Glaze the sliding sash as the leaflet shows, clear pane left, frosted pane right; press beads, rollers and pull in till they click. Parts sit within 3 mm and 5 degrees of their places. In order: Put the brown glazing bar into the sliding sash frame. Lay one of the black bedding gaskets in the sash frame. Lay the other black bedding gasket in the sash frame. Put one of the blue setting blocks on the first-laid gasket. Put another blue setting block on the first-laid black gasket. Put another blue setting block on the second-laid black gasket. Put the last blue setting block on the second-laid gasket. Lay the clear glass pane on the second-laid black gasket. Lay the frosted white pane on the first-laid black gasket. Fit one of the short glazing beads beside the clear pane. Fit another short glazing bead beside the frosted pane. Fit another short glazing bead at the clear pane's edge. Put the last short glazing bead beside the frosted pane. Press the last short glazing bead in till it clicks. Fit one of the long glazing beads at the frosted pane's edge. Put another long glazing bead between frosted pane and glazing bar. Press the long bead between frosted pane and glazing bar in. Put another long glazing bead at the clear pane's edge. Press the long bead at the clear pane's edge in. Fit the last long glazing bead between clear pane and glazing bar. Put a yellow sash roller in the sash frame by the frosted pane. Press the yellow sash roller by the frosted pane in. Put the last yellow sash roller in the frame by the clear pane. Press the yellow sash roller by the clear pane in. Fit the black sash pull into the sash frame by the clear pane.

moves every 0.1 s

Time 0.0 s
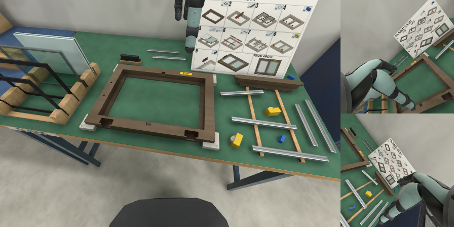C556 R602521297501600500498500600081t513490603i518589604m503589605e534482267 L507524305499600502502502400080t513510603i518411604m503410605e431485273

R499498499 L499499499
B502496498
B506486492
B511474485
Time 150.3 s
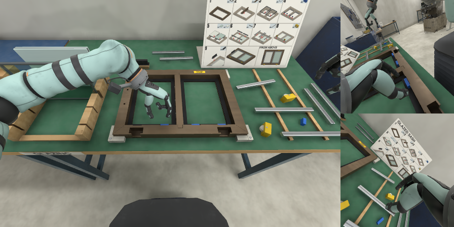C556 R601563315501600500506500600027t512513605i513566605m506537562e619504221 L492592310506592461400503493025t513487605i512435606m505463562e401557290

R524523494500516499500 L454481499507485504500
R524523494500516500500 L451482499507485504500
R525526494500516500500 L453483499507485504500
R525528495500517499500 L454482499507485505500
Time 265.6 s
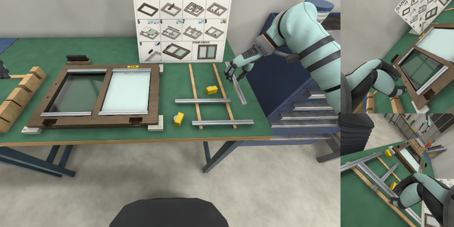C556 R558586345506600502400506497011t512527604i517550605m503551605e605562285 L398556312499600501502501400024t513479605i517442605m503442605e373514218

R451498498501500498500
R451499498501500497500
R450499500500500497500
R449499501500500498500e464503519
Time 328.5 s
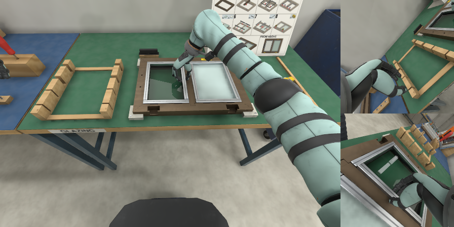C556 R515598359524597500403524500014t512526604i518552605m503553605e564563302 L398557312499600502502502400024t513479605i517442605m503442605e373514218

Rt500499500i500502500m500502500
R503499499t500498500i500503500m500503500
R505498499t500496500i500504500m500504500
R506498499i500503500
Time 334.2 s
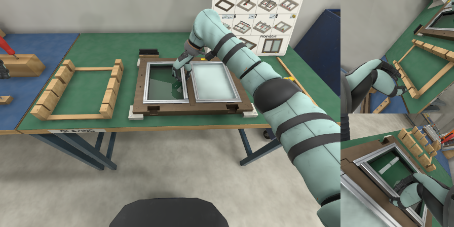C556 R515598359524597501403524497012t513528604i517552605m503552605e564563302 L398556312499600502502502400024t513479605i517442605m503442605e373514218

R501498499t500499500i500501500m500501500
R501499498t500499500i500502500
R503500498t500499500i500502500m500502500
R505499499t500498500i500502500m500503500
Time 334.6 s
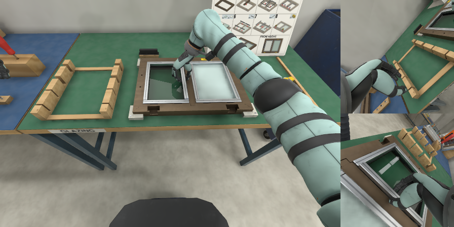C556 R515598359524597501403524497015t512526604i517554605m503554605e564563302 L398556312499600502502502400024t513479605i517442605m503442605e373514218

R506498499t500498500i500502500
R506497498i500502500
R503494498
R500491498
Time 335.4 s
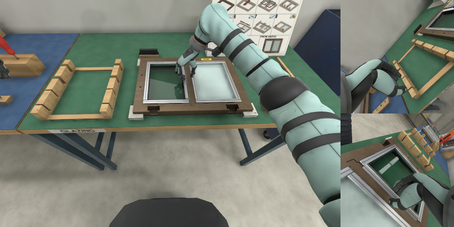C556 R519595359524597501403524497020t512524604i517557605m503557604e568562302 L398556312499600502502502400024t513479605i517442605m503442605e373514218

R504507500
R504508500
hold
Rt500499500
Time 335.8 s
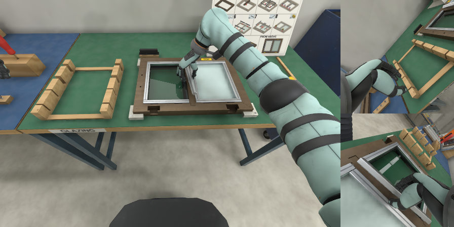C556 R521597359524597501403524497020t512524604i518557605m503557605e568563301 L398557312499600502502502400024t513479605i517442605m503442605e373514218

R500493498t500498500i500501500
R500487497m500501500
R500486498
R500487499t500498500
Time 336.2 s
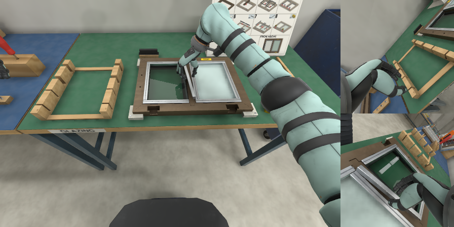C556 R520594359524597501403524497022t512523604i518557605m503557605e568561302 L398556312499600502502502400024t513479605i517442605m503442605e373514218

R500491500
hold
hold
hold
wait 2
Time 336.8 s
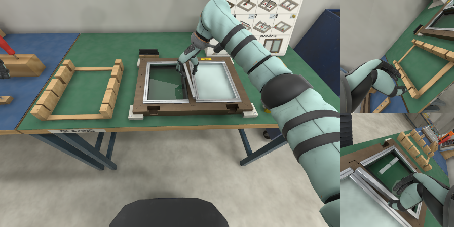C556 R520592359524597501403524497024t512521604i518558605m503558605e567560302 L398556312499600502502502400024t513479605i517442605m503442605e373514218

Rt501499500i500501500m500501500
R502499499500499504500
R503499499500497508500
R504499498499496510500
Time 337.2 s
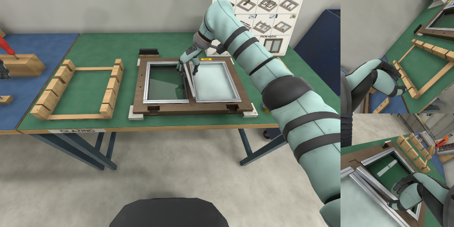C556 R520592359518598501402518495026t513520604i518558605m503559605e569561302 L398556312499600502502502400024t513479605i517442605m503442605e373514218

R504499498499496512500
R503500498499496512500
R503503498498496510500
R502506498498498506500
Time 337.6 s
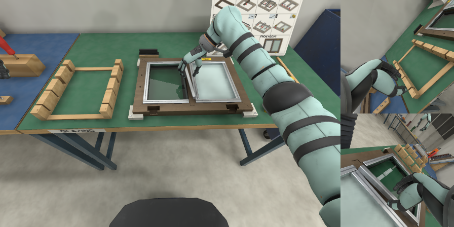C556 R521594359500600499401500488026t513520604i518559605m503559605e570564301 L398556312499600502502502400024t513479605i517442605m503442605e373514218

R501507499t500502500i500498500m500498500
R501504498t500504500i500496500m500496500
R501501498501500500500
Ri500496500m500496500
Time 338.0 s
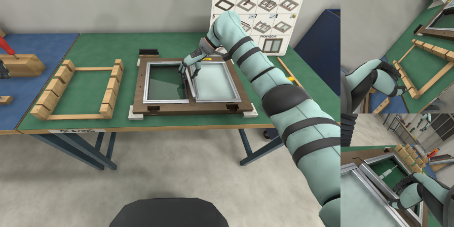C556 R521596359500600500401500488019t513524604i518555605m503555605e571566300 L398556312499600502502502400024t513479605i517442605m503442605e373514218

Rt500503500i500496500m500496500
Ri500496500m500496500
R501497498t500503500i500496500m500496500
R500492498t500503500i500495500m500496500
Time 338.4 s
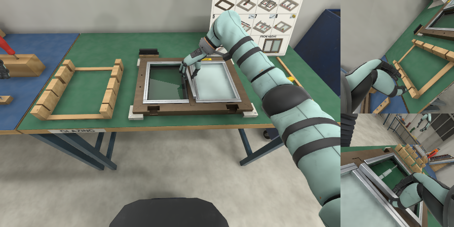C556 R521595359500600500401500488013t513526604i518551605m503551605e571566300 L398556312499600502502502400024t513479605i517442605m503442605e373514218

R498488498501499500500i500495500m500496500
R489490498500497500500t499503500i500495500m500496500
R479495498500494500500t499503500i500495500m500496500
R474498498500493500500t500503500i500495500m500496500
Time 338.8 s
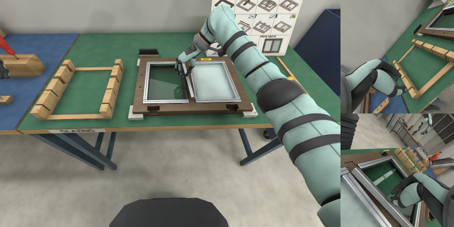C556 R514592359500600500402500481004t513529604i518545606m503546605e566563302 L398556312499600502502502400024t513479605i517442605m503442605e373514218

R475499498500494500500t500503500m500495500
R480499498501495500500t500504500
R486499498501496500500
R493499499t500504500
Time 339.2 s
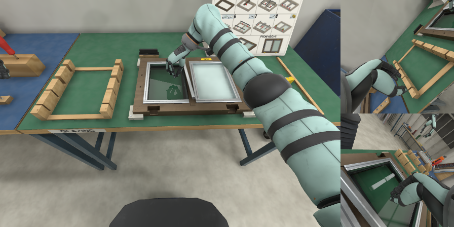C556 R506593359500600500403500474000t513533604i518543606m503542605e556560303 L398556312499600502502502400024t513479605i517442605m503442605e373514218

Rt500504500
R501498498t500502500i500498499
Rt501505498i500495498m501498499
Rt501511495i499491496m501496498
R502498498t502513495i499490496
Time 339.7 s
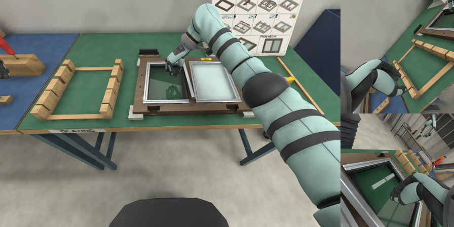C556 R505593359500600500403500474000t513534604i518542605m503541605e556559303 L398556312499600502502502400024t513479605i517442605m503442605e373514218

R506498498501502495500t501506497i499496498m500501499
R511497498502503490500t501494500i500508501m500511501
R515495498503505487500t500486501i500513500m500516501
R517494499504506484500t500486501i501517501
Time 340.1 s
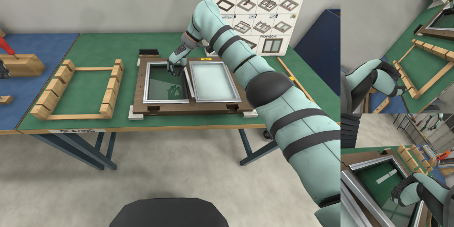C556 R510592359513599503403514479004t513531604i518547605m504549605e558559303 L398556312499600502502502400024t513479605i517442605m503442605e373514218

R519495499504506483500i500511500m500509500
R518497499503505484500
R515504499502504488500
R511509498501503493500
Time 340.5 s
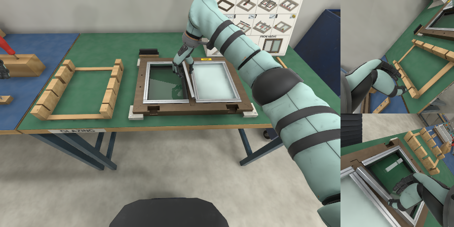C556 R518592359536593505408536488024t512521604i518558605m504558605e561557303 L398556312499600502502502400024t513479605i517442605m503442605e373514218

R508511498
R505509499499501499500t500503500i500497500m500498500
R503504499499500500500t500505500i500494500m500496500
R501500498501499500500m500496500
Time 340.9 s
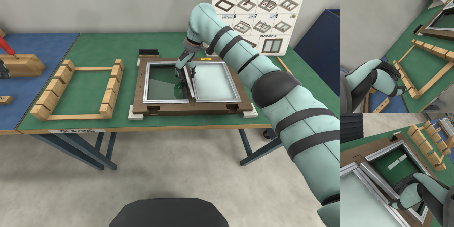C556 R520596359539592504408539489020t512523604i518555606m504556605e561559303 L398556312499600502502502400024t513479605i517442605m503442605e373514218

Rt500504500i500494500m500496500
Rt500503500i500494500m500496500
Rt500503500m500496500
R501497499t500502500i500499499m500496500
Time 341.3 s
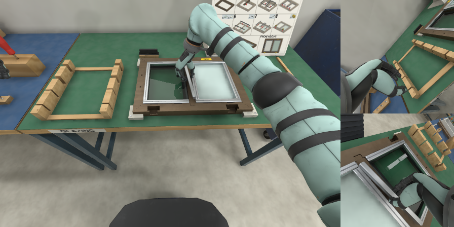C556 R520596359539592505409539489011t513527604i518550606m504551605e562559303 L398556312499600502502502400024t513479605i517442605m503442605e373514218

R501492498500500501500t500499500m500495500
R500488498500499502500m500495500
R494490499499498507500t501505499i500496499m500500499
R489495499498496511500t501512497i499492499m500500499
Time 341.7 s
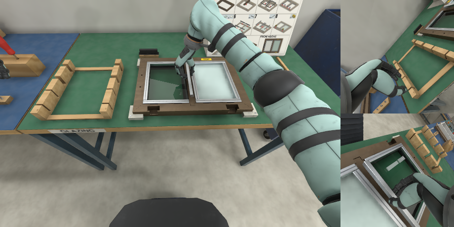C556 R518593359534594505407534487010t513526605i518549605m504548605e562558303 L398556312499600502502502400024t513479605i517442605m503442605e373514218

R485498499498495514500t501517495i499490497m500499498
R483499499498495515500i499490496m500496498
R484499499498495515500i499489495m500494497
R485499498497495515500i499489496m500494498
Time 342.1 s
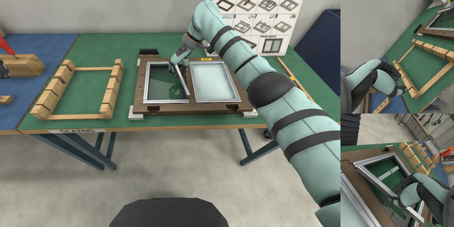C556 R511593359515599504403516480008t512529604i518548605m504550605e558560303 L398556312499600502502502400024t513479605i517442605m503442605e373514218

R489499498498496512500m500495498
R492499498499498508500
R497499498500499504500
hold
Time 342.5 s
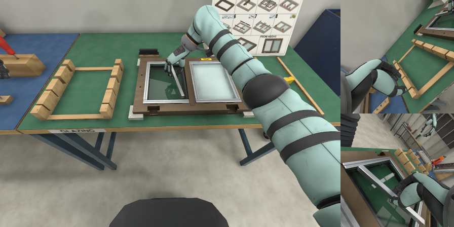C556 R506594359499600501403500475007t512529604i517548605m503549605e556561302 L398556312499600502502502400024t513479605i517442605m503442605e373514218

hold
R500500498497500497500
R499503498494500494500
R499506497496501495500
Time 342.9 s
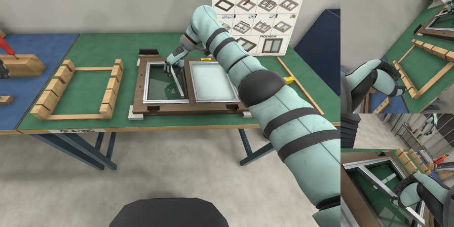C556 R505595359503600497403502475007t512529604i517548605m503549605e550557303 L398556312499600502502502400024t513479605i517442605m503442605e373514218

R500508497498503497500
R501506498499506498500
R501502497500509499500
R501500497501511500500
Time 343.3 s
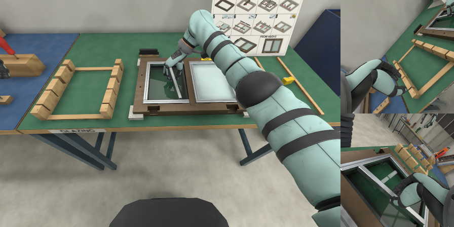C556 R505598359507600494402505481007t512529604i517548605m503549605e552560302 L398556312499600502502502400024t513479605i517442605m503442605e373514218

R502499498501511501500
R501498498500509501500
R501498498500507500500t502511497i500492497m500497499
R501499498500504500500t501504499i500497499m500499500
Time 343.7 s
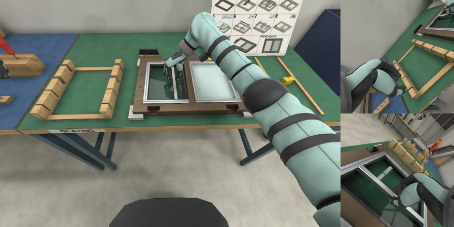C556 R505598359506600494400505497008t512529604i517548605m503549605e558564302 L398556312499600502502502400024t513479605i517442605m503442605e373514218

Rt500499500i500501500m500501500
Rt500499500i500502500m500501500
Rt500498500i500502500m500502500
Rt500498500i500502500m500503500
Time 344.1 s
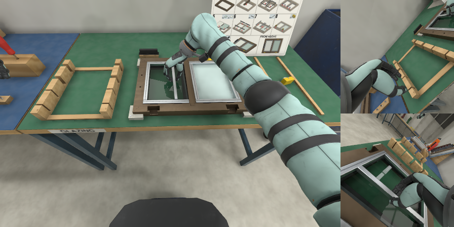C556 R505598359505600494400505498012t511526605i517550606m503551605e559564302 L398556312499600502502502400024t513479605i517442605m503442605e373514218

R501498499t501495500i500507500m500506500
Rt501493500i500509500m500508500
hold
hold
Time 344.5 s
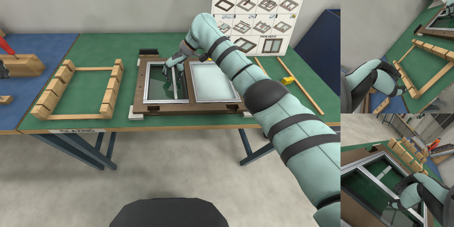C556 R505598359505600494400505498025t512520605i517558606m503558605e558564302 L398556312499600502502502400024t513479605i517442605m503442605e373514218

hold
hold
Ri501500500
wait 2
R501493498
R501488498
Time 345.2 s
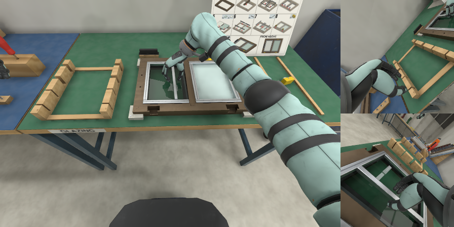C556 R505597359505600494400505498028t512519605i518559606m503559605e558564302 L398556312499600502502502400024t513479605i517442605m503442605e373514218

R501487498
R501488498
R501492498
hold
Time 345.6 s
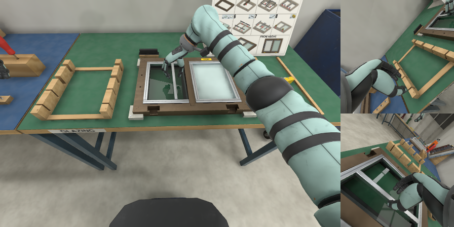C556 R505593359505600494400505498028t512519605i518559606m503559605e559562302 L398556312499600502502502400024t513479605i517442605m503442605e373514218

R502498499
hold
R500498498t500499500i500501500m500501500
R496497499503499503500
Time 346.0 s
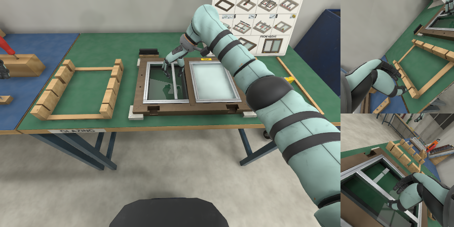C556 R505593359505600494400505498028t512519605i518559606m503560605e559562302 L398556312499600502502502400024t513479605i517442605m503442605e373514218

R493496499505497505500
R494499499505497504500
R496505499504498502500
R498508499
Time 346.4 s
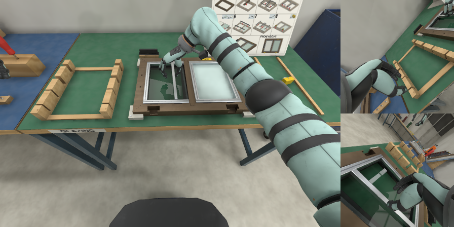C556 R502594359500600501400500495030t512518605i518560606m503560605e559564302 L398556312499600502502502400024t513479605i517442605m503442605e373514218

R501508499500500501500
R504504499
R505501499
R506500499
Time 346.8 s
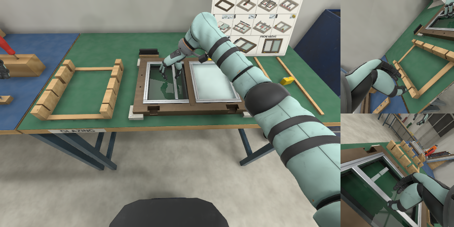C556 R502596360500600501400500494030t512518604i518560606m503560605e559566301 L398556312499600502502502400024t513479605i517442605m503442605e373514218

R507500499t501500500
R506501500t501500500
R505501500
R505501498
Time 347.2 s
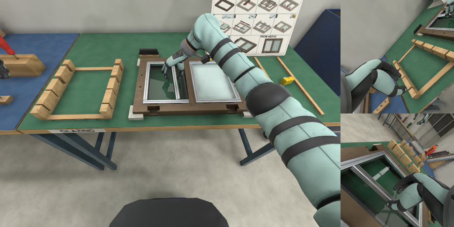C556 R504597360500600501400500495030t513518605i518560606m503560605e561566301 L398557312499600502502502400024t513479605i517442605m503442605e373514218

R506500497
R507499498
R507498499
R506498499
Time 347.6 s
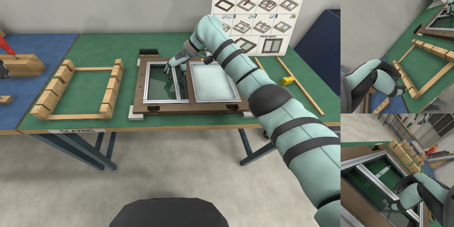C556 R507598360500600501400500495030t513518605i518560606m503560605e563567301 L398556312499600502502502400024t513479605i517442605m503442605e373514218

R506497499
R504491498
R502486497
R501486498
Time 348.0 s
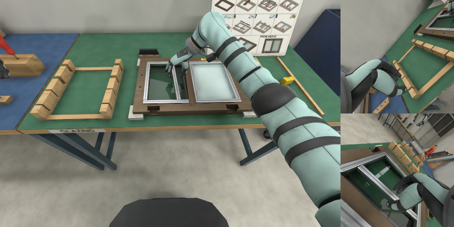C556 R508595360500600501400500494030t513518605i518560606m503560605e564566301 L398556312499600502502502400024t513479605i517442605m503442605e373514218

R501488499
R501492499
hold
hold
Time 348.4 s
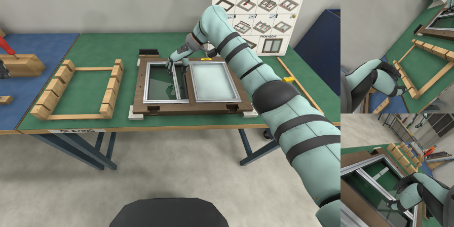C556 R508592360500600501400500495030t513518605i518560606m503560605e564564301 L398556312499600502502502400024t513479605i517442605m503442605e373514218

R499499499501500495500t500503500i500498500m500498500
R497500498501501489500t500504499i500496499
R494501497501501485500t500502500i500498500
R494502497501501483500t500504499i500497499m500498499
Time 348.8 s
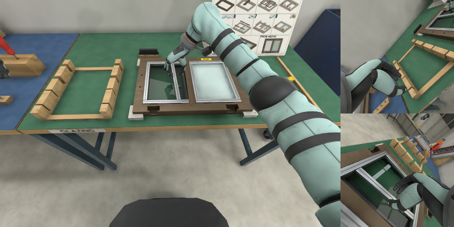C556 R507593359514599502401514495025t513521604i518557605m503559605e560561302 L398556312499600502502502400024t513479605i517442605m503442605e373514218

R495503497501501485500t500508499i499495499m501497499
R497504497501501489500t500499500i500501500m501500500
R499508497501501494500t500497501i500502501
R502509498m500501501
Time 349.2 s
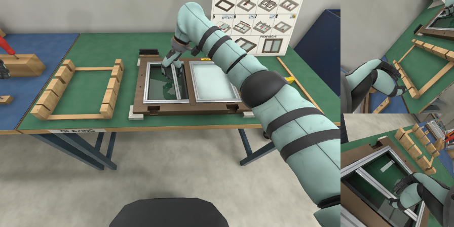C556 R506596359531595502405531497022t513523604i518557605m504557605e554559303 L398557312499600502502502400024t513479605i517442605m503442605e373514218

R508506499i500501500
R512502499
R515500498
R516498498
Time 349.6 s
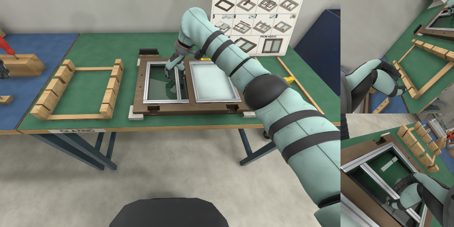C556 R510598359531595503405531497025t513521605i518558605m504558606e558561302 L398556312499600502502502400024t513479605i517442605m503442605e373514218

R516498498
R515498499
R512498500
R509498500
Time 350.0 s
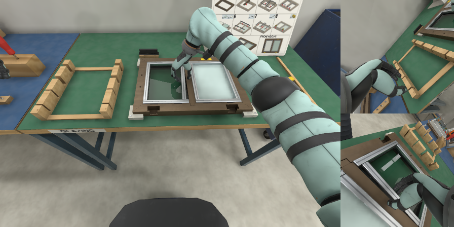C556 R515597359531595503405531497025t513520605i518558605m504558606e563562302 L398556312499600502502502400024t513479605i517442605m503442605e373514218

R503497499
R498496498
R498496498
R500497498
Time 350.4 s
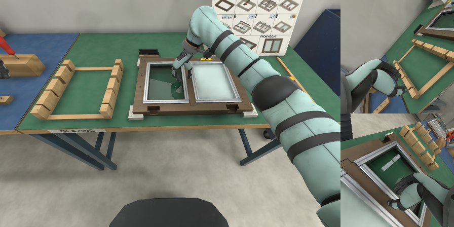C556 R516597359531595502405531497025t513520605i518558605m504558606e562561302 L398556312499600502502502400024t513479605i517442605m503442605e373514218

hold
hold
R503493499
R505489499
